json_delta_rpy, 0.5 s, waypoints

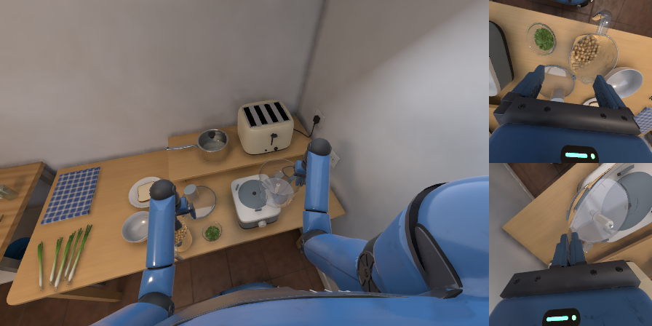R 480 -366 258, 2 8 -100, 37 92 8, 7. L 464 156 218, 0 0 -100, 0 100 0, 94. Base. Camera 104 -19 981, 59 -15 -79, -25 -97 0

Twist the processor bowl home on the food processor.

{"right": {"position": {"x": 35.3, "y": 99.4, "z": 1.5}, "rotation": {"roll": 0.4, "pitch": -0.4, "yaw": -1.4}, "grip": 0.00}, "left": {"position": {"x": -0.2, "y": 0.3, "z": 0.1}}, "base": {"forward": -0.1, "left": -0.2, "turn_left": 0.0}}
